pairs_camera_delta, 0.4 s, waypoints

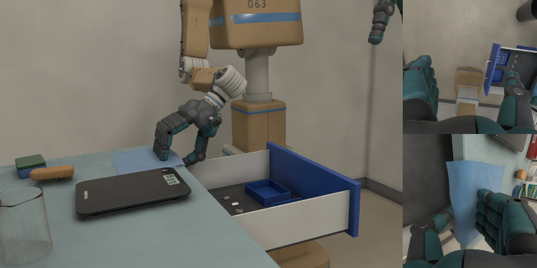R -87 57 985, -64 77 -5, -70 -60 -38, 42, tips 0 -43 181, 43 26 184, 14 26 184, -14 26 184, -43 26 184. L 481 -245 839, 10 97 22, -89 18 -42, 156, tips 0 97 180, 43 -93 183, 14 -93 183, -14 -93 183, -43 -93 183. Camera 1144, -6 -97 -25

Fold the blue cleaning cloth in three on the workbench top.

R: position x=+2 y=+1 z=+2 rotation rx=+0.5 ry=+0.1 rz=-0.8 grip=-17 thumb thumb_x=+0 thumb_y=+5 thumb_z=-2 index index_x=+0 index_y=-4 index_z=-1 middle middle_x=+0 middle_y=-4 middle_z=-1 ring ring_x=+0 ring_y=-4 ring_z=-1 little little_x=+0 little_y=-4 little_z=-1 | L: position x=+0 y=+0 z=-1 rotation rx=+0.1 ry=+0.8 rz=+0.5
